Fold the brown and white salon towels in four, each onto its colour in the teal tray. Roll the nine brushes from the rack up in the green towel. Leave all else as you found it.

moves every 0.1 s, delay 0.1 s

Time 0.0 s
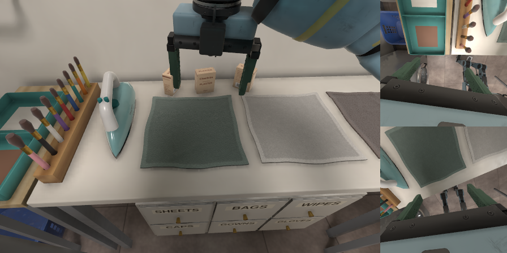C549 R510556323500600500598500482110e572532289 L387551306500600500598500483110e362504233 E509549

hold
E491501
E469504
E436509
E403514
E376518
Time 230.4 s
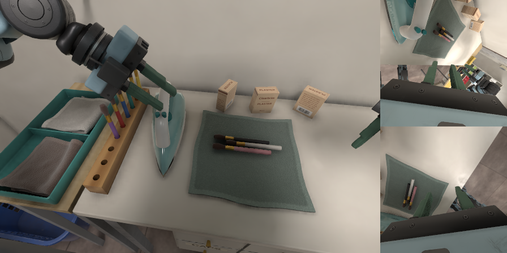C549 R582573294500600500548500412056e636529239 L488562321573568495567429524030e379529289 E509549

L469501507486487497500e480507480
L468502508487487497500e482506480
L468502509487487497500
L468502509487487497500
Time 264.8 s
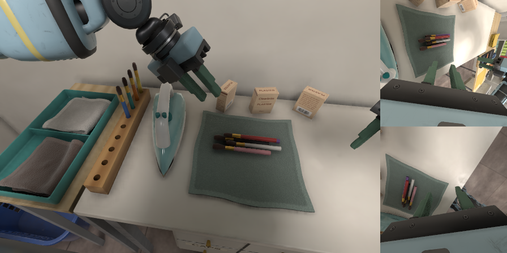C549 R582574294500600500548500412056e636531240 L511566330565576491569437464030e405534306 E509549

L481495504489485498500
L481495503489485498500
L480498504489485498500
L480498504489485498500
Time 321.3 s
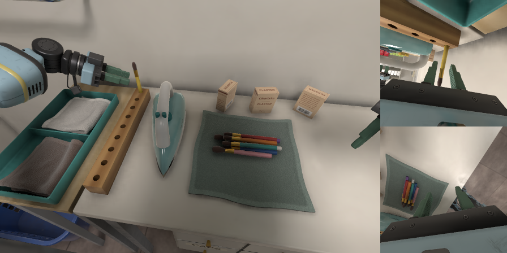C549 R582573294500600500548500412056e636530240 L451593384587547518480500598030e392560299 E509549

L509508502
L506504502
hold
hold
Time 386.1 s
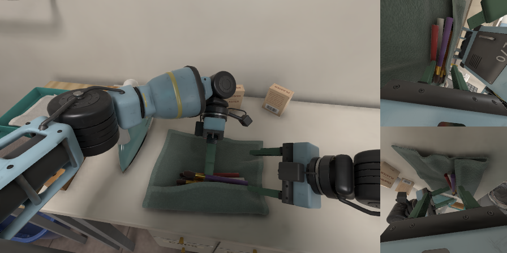C549 R536600303441568544485545412070e635547244 L512608306487558420490418443038e456563308 E509549

R498500499 Le510498498
R499499500501500500505 L500500501499500500500
L500501500
R500501500499500500497
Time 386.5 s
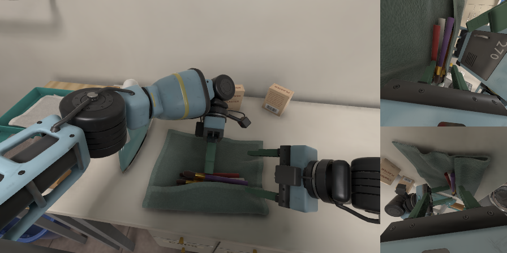C549 R534600303442567547486549414075e635548245 L512609306486551415492414449038e460562307 E509549

hold
R500500500500500500500
hold
hold
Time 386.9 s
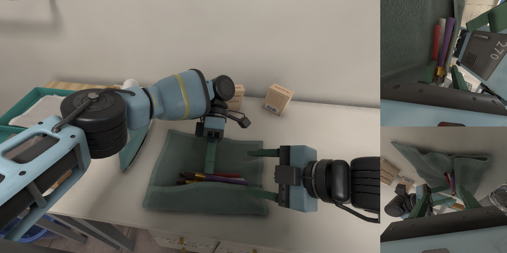C549 R534600303442567547486548413072e635548245 L512609306486551415492414449038e460562307 E509549

hold
hold
hold
R509500504496501499497 L499498498504500499512
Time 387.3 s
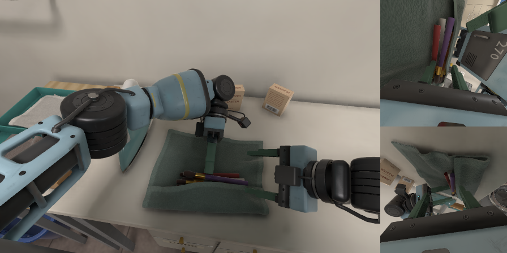C549 R534600303442567547486548414072e635548245 L512609306486551415492414449038e460562307 E509549

R517500508493501498494 L499497496508500499523
R519499511492501498500 L499497495510500499500
R517499511491501498497 L499498495510500498511
R515499511491501498500 L499498495510500498500e483486506
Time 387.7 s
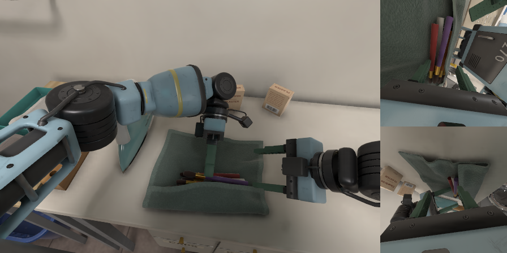C549 R540600305444572542486541410066e635544244 L512608305486560421491420441061e454559309 E509549

R513500511492501498497 L499499495510500498511
R511501511492502498500 L500500495510500498500
R508500513491502498497e493491512 L500501495510500499507
R505501514491501495500 L499502494511500499500
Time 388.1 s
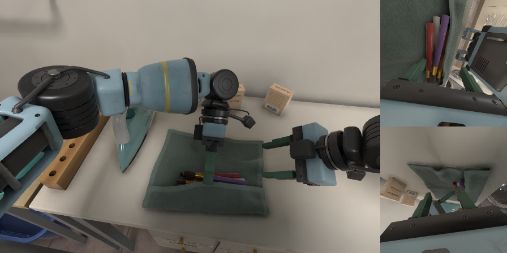C549 R546600310447578533485529406060e635541245 L511607302489572431488430429084e447553311 E509549

R503502515491501493497 L498503494513500498507
R502504516490501492500 L499504494513500497500
R501504517490501491497 L499504494513500498506
R500504517491502491500 L499504494513500498500
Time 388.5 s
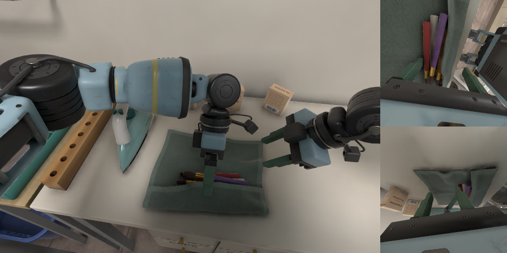C549 R548601317454586522485517403054e629538254 L511609300491583445486445418097e442549312 E509549

R500503516491502491497 L499505494512500498507
R500503513491501491500 L499504495512500498500e494487501
R499504510491501491500e478493522 L499504497512500498500e495486500
R498505508494501492500e480492518 L499504497511500498500
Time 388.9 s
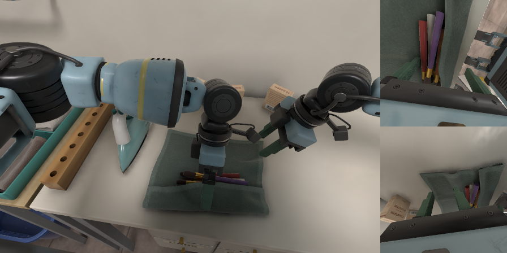C549 R548602323467594510484505401048e620535265 L511610297493593463485462409110e439544312 E509549

R498503508498500492497 L500503498509500498500
R499506506499500492500 L500505498508500499500
R498505506499500492500 L500504499509500499500
R497507505499500492500 L500505498509500499500
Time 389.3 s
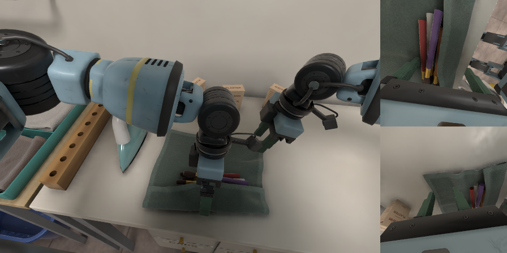C549 R547604326478598504484500401045e613532272 L510612296496597477484476404110e437541312 E509549

R497507505499500492497 L500505498508500499500
R497507505499500492500 L500505499508500499500
R496508504499500492500 L500505500508500499500
R496508502499500492500 L500505501508500498500e503493499
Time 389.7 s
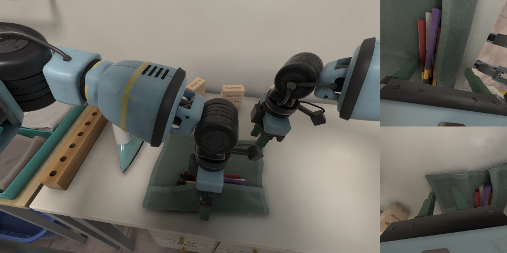C549 R546607329490599502484500401042e606532277 L510614296498599490484489402110e438539312 E509549

R496508502499500493500 L500505501508500498500
R497505502500500495500
R499502500500500498503
hold
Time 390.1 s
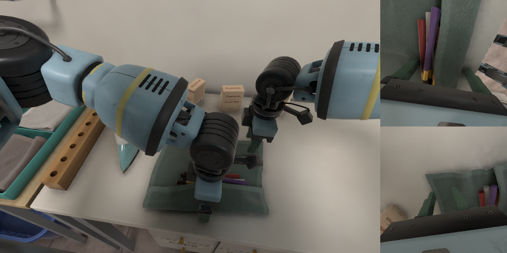C549 R544611330500600500484500401042e599532281 L510617296500600500484500401110e439537312 E509549

R500500500500500500495
R500500500
hold
hold
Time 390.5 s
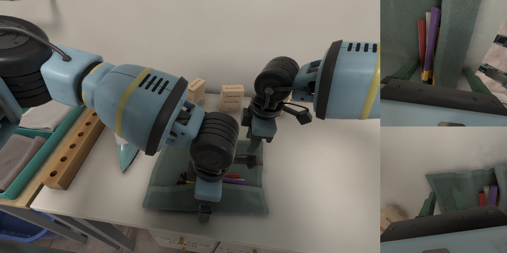C549 R544611330501600500484501401040e599532281 L510617296500600500484500401110e439537312 E509549

R500503500
R500507500
R500509500
R500509500
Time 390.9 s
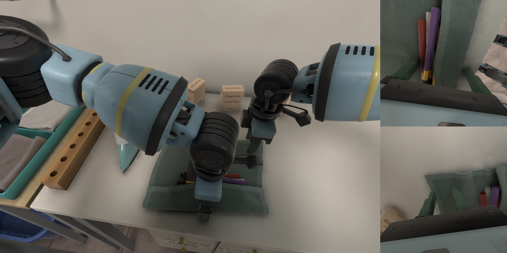C549 R544613330500600500484501401040e599532281 L510617296500600500484500401110e439537312 E509549

R500508500
R500508500
R500508501
R500508501
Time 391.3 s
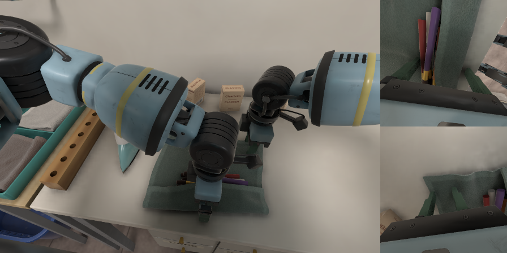C549 R544616330501600500484501401040e599534282 L510617296500600500484500401110e439537312 E509549

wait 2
R500503499
hold
L500500500500500500497
L500500501
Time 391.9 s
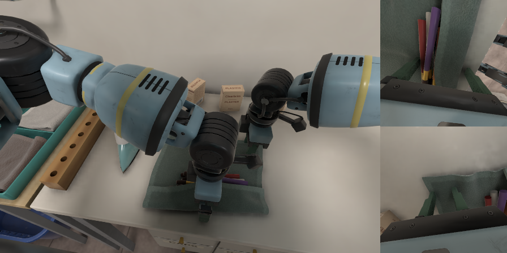C549 R544617330500600501484501401040e598535282 L510617296500600500484500401110e439537312 E509549

L500500502500500500497
L500500503
L501500503500500500497
L501500503
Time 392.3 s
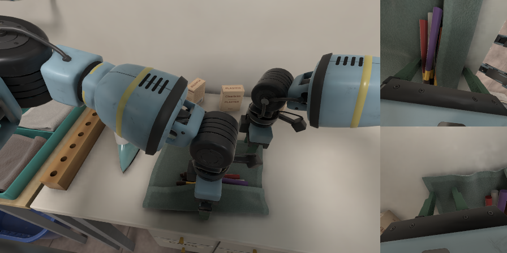C549 R544617330500600501484501401040e598535282 L510617297500600500484500401104e439537312 E509549

L501500502500500500497
L500500502
L500500503500500500497
hold
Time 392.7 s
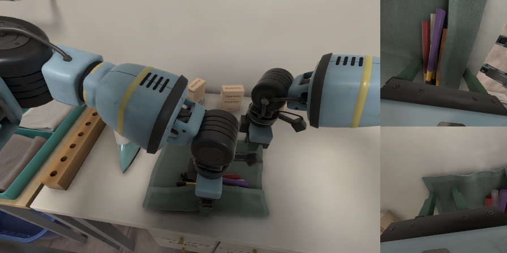C549 R544617330500600501484501401040e598535282 L511617298500600500484500401098e439537312 E509549

L501500502500500500497
L501500502
L500501503500500500497
L500501503
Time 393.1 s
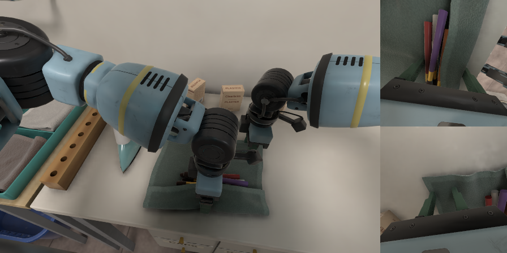C549 R544617330500600501484501401040e598535282 L511617299500600500484500401092e439537312 E509549

L500500503500500500497
L501500502
L501500503500500500497
L500500503
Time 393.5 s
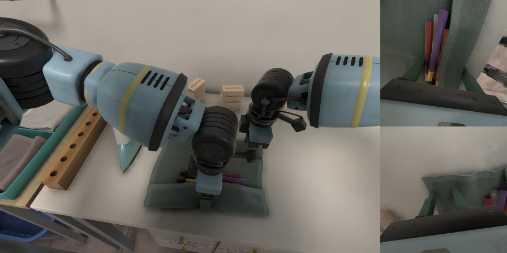C549 R544617330500600501484501401040e598535282 L511617300500600499484499401086e439537312 E509549

L500500502500500500497
L500500502
L500500502501500500497
L500500502
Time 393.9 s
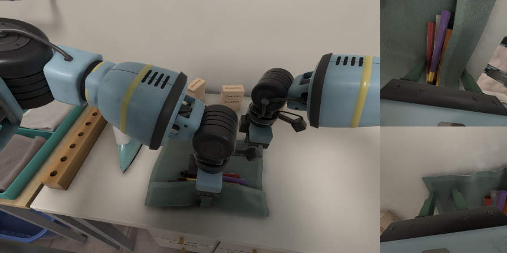C549 R544617330500600501484501401040e598535282 L511617300500600499484499401080e439538312 E509549

L500500501500500500497
hold
L500501500500500500497
hold
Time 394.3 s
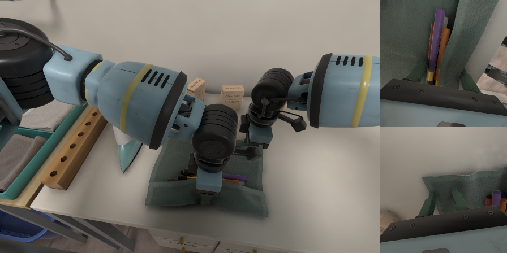C549 R544617330500600501484501401040e598535282 L511617301500600500484500401074e439538312 E509549

L500500500500500500497
hold
L500500501500500500497
hold
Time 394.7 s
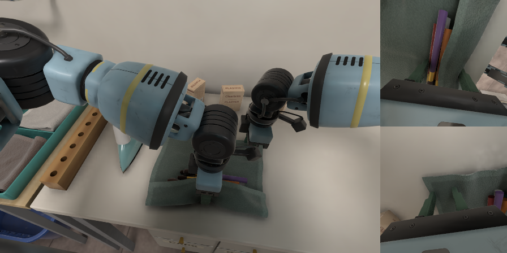C549 R544617330500600501484501401040e598535282 L511617301500600500484500401070e439538312 E509549

L500501500500500500497
L500501500
L500500500500500500497
hold
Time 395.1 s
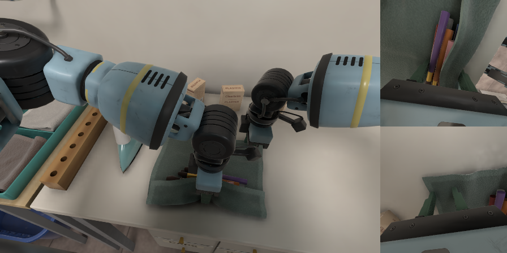C549 R544617330500600501484501401040e598535282 L511617301500600500484500401065e439538312 E509549

L500500500500500500497
hold
L500500500500500500497
hold
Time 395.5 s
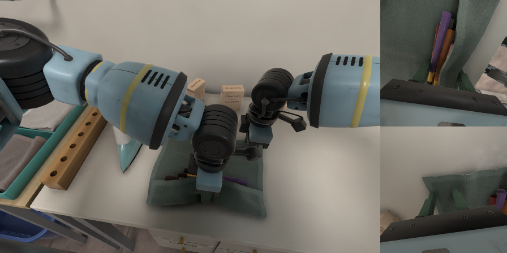C549 R544617330500600501484501401040e598535282 L511617301500600500484500401060e439538312 E509549

L500501501500500500497
hold
hold
L500500500500500500497
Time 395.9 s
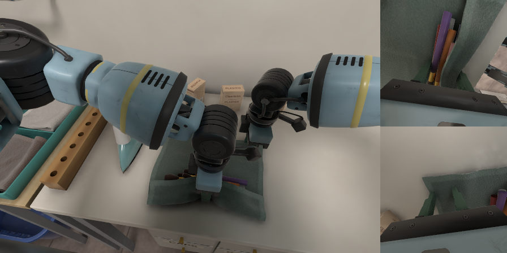C549 R544617330500600501484501401040e598535282 L511617301500600500484500401055e439538312 E509549

hold
hold
hold
hold
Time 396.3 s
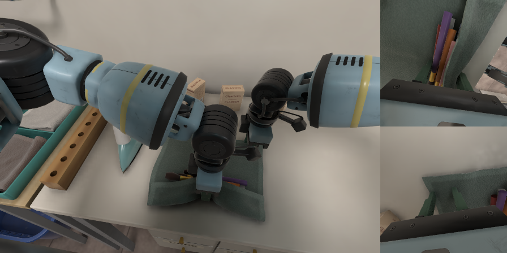C549 R544617330500600501484501401040e598535282 L511617301500600500484500401053e439538312 E509549

hold
L500500500500500500504
hold
L500500498
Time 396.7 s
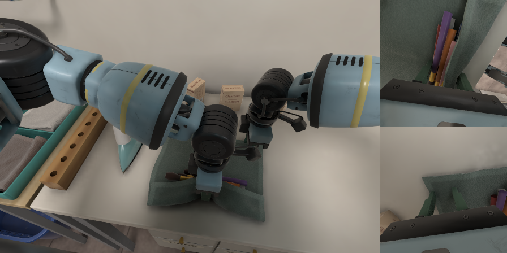C549 R544617330500600501484501401040e598535282 L511617301500600500484500401055e439538312 E509549

L500500496500500500497
L499500496
L499500496
L499500495
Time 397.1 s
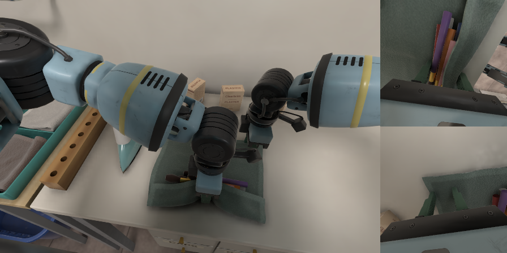C549 R544617330500600501484501401040e598535282 L511617300500600500484500401054e439538312 E509549

L500500495
L500500495
L499499495499500500503
L499499495
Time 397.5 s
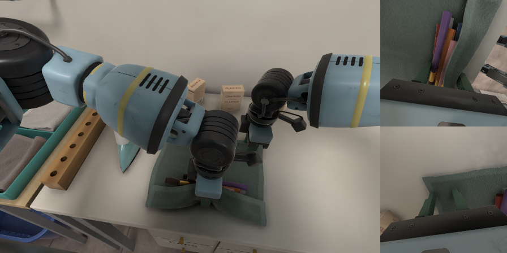C549 R544617330500600501484501401040e598535282 L511617297500600500484500401054e439538312 E509549

L499500495500500500500
L499500495
L499500496
L500500496
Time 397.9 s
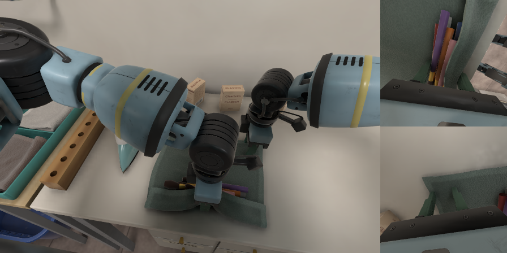C549 R544617330500600501484501401040e598535282 L510616295500600500484500401057e439537312 E509549

L500501496
L499500495e501496500
Re500500500 L499500495
hold
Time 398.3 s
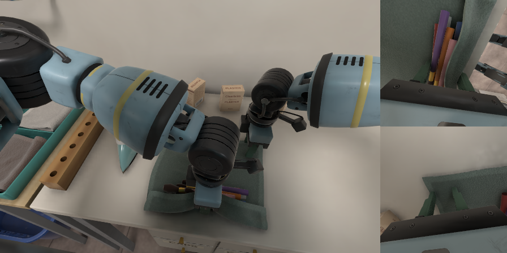C549 R544617330501600501484501401040e598535282 L510616293500600500484500401057e439536312 E509549

L500500499
hold
L500500500
hold
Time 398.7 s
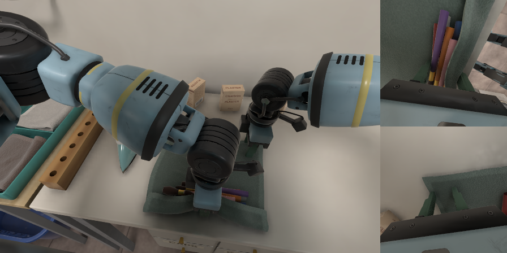C549 R544617330500600501484501401040e598535282 L510616292500600500484500401057e439536312 E509549

hold
hold
R504503501 L504500501
R508503502 L508500502
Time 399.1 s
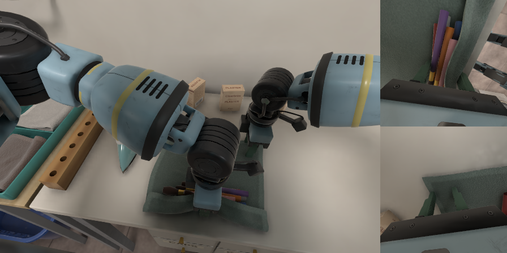C549 R544617330500600501484501401040e598534282 L510616292500600500484500401057e439536312 E509549

R511503502 L511500502
R511503502 L511500502
R512503502 L510500503
R512503502 L509500503
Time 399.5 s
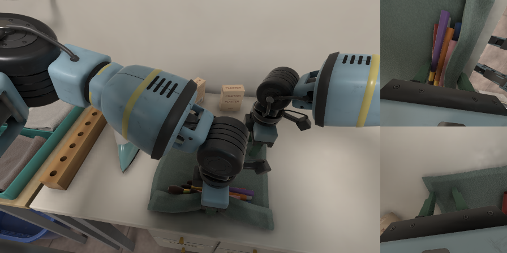C549 R547617331500600501484501401040e600535281 L514616293500600500484500401057e443536312 E509549

R512503502 L510500503
R511503502 L510500502
R512503502 L510500503
R512503502 L510500503
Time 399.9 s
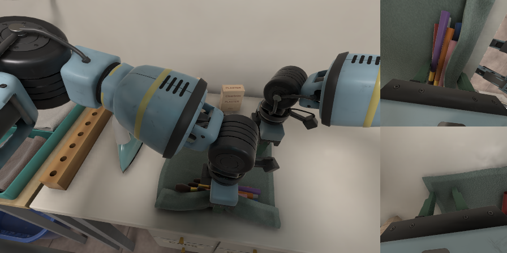C549 R552617332500600501484501401040e602535280 L518616294500600500484500401057e447537312 E509549

R512503502 L510501503
R511503502 L510501503
R511503503 L510500503
R511503503 L509500502
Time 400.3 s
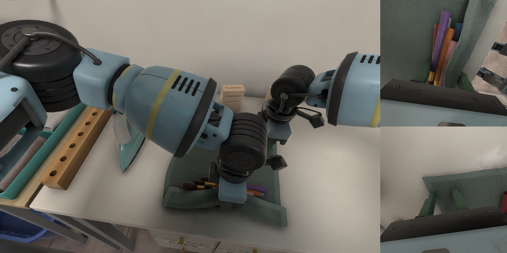C549 R556617333500600501484501401040e604536279 L522616295500600500484500401057e450538311 E509549

R512503502 L509501502
R512503502 L510501503
R511503502 L510500503
R511503502 L510500503500500500503
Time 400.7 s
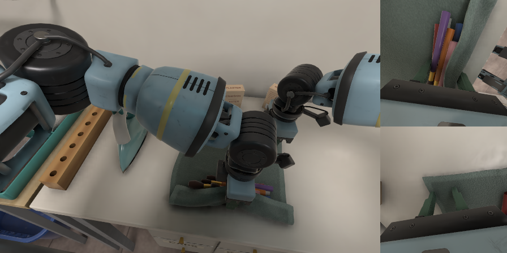C549 R560617334500600501484501401040e606536277 L526616296500600500484500401057e453539310 E509549

R512503502 L509500503
R512503502 L510500503500500500497
R512503502 L510500502
R512503502 L510500502500500500497
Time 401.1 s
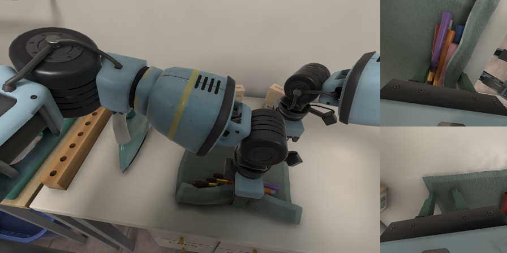C549 R564617335500600501484501401040e608536276 L530616297500600500484500401058e457540310 E509549

R511503502 L510500503
R511503502 L509501503e509498497
R508503501 L506501502e506498498
hold
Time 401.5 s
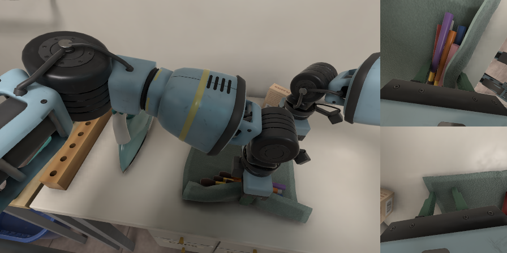C549 R568617336500600501484501401040e610537275 L534616298500600500484500401056e461540309 E509549

hold
hold
hold
hold
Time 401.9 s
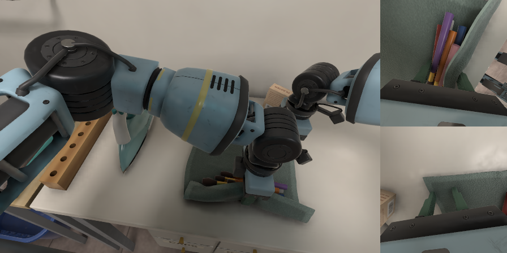C549 R569617336500600501484501401040e610537275 L535616298500600500484500401056e461540308 E509549

hold
R504498498498500503497
R506493496497500506500
R507490494496501507500
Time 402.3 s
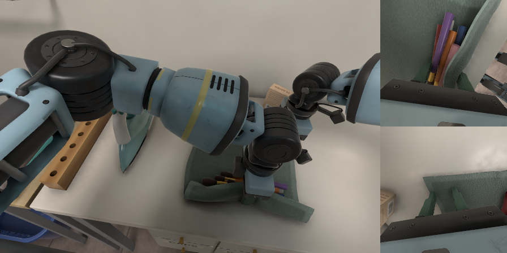C549 R569617335498600500484499401037e611537275 L535616298500600500484500401056e461540308 E509549

R505489492496501507500
R505490491497500507500
R505490489496500508500
R505489485493501509503
